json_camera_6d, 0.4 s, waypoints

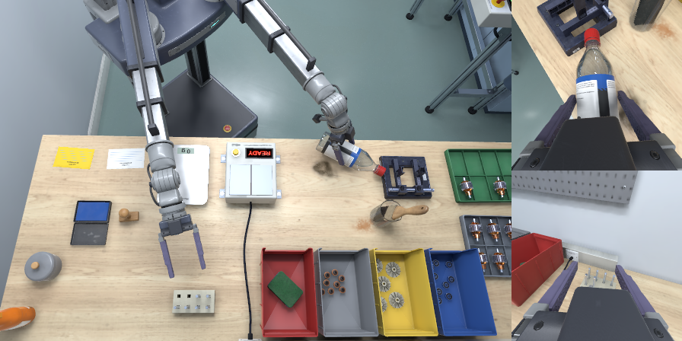R -181 259 875, 24 97 -2, -96 23 -14, 72. L 319 -65 1163, 37 53 76, -49 81 -33, 80. Camera 1104, 4 -35 -94
{"right": {"position": [-0.181, 0.259, 0.875], "rotation": [0.134, -0.051, -0.990, -0.962, 0.234, -0.142], "gripper": 0.072}, "left": {"position": [0.319, -0.065, 1.163], "rotation": [0.790, 0.255, -0.557, -0.490, 0.809, -0.326], "gripper": 0.080}}

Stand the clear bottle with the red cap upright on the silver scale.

{"right": {"position": [-0.181, 0.259, 0.875], "rotation": [0.133, -0.052, -0.990, -0.962, 0.234, -0.142], "gripper": 0.072}, "left": {"position": [0.324, -0.053, 1.183], "rotation": [0.862, 0.391, -0.321, -0.488, 0.810, -0.324], "gripper": 0.080}}
